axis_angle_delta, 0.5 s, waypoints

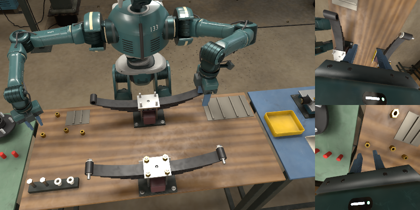R 384 -511 102, 0 0 -100, -50 87 0, 32. L 481 209 312, 0 0 -100, 100 1 0, 57. Base. Camera 1069 -47 1004, -63 9 -77, 12 99 1

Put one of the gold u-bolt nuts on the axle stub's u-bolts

right position: -0.1 -0.1 -4.8; rotation: -0.03 -0.07 1.00 4.1
left position: 0.0 0.0 0.0
base: 0.0 0.0 0.0
